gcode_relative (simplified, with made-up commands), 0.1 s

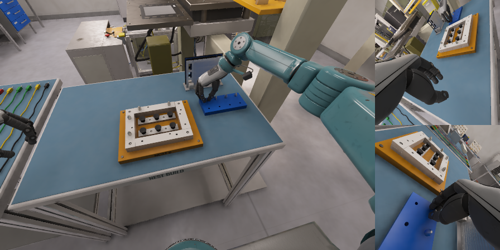R 620 -210 33, 0 2 -100, 17 98 2, 4, tips 15 36 125, 24 54 126, 7 56 126. L 450 320 137, 3 -3 -100, -70 71 -4, 29, tips 15 -25 124, 23 -69 125, 6 -69 126. Base. Head -14 50. Camera 163 -19 446, 63 -16 -76, -24 -97 0

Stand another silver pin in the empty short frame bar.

T1 G91 G1 X0.0 Y0.0 Z0.0 A0.0 B0.0 C0.0 S0.0
T1 M100 (index) -0.7 -0.9 -1.2
T2 G91 G1 X0.0 Y0.0 Z0.0 A0.0 B0.0 C0.0 S29.3
